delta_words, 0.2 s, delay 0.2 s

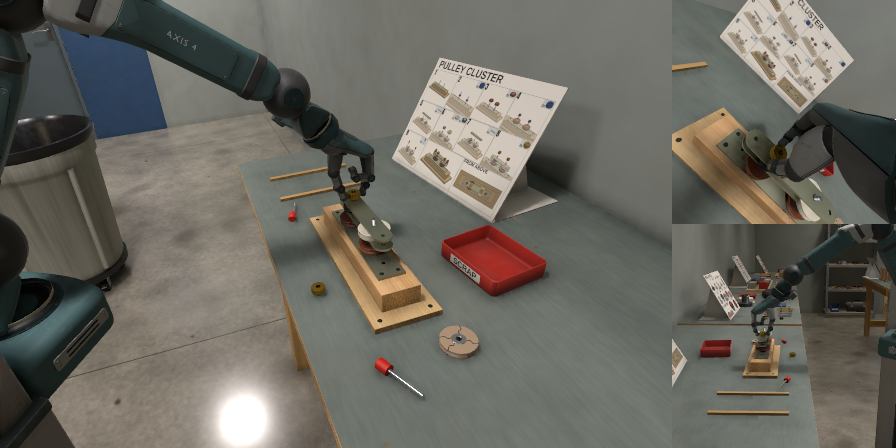R 8 376 746, 0 100 0, 91 0 42, 13, tips 15 27 124, 15 66 126, 7 45 70. Base. Camera 505, -3 51 86, 100 7 0

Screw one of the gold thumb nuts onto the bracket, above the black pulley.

R right 0 close 2t485503500i514497500m500500499 B500500500
